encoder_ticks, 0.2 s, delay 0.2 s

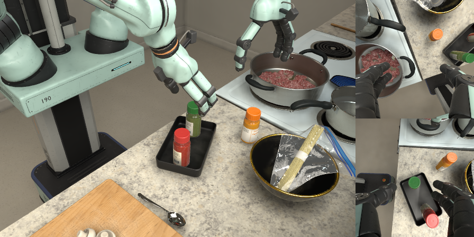R joints -10 40 10 83 -19 65 2, 643 13 146, 1 43 -90, 100 -2 0, 88, tips 0 -56 176, 15 54 178, -15 55 178. L joints -10 40 -9 63 -40 92 51, 706 242 193, 3 -3 -100, -29 -96 2, 123, tips 0 74 177, 15 -71 178, -15 -71 178. Torso joints 530. Camera 1070 -474 597, -54 56 -63, 72 69 1
1931,2506,2158,2991,1832,2785,2071,88,0,-56,176,15,54,178,-15,55,178,1933,2503,1946,2764,1592,3093,2633,123,0,74,177,15,-71,178,-15,-71,178,530

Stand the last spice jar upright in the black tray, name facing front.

1930,2394,2133,2992,1757,2940,2013,92,0,-58,176,15,56,178,-15,56,178,1921,2603,2007,2687,1604,3041,2501,97,0,64,177,15,-53,178,-15,-53,178,530
